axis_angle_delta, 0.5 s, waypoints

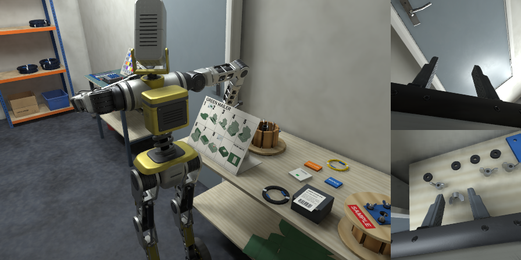R 183 -683 828, 2 -74 -67, -100 -3 0, 43. L 405 -205 1205, 50 -87 0, 71 41 57, 62. Base. Camera -1032 486 1620, 74 -49 -46, -56 -83 -2

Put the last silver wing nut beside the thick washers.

right position: -0.2 -0.1 0.5; rotation: -0.72 0.01 0.70 0.7; gripper: 3.0
base: 0.0 0.0 0.0
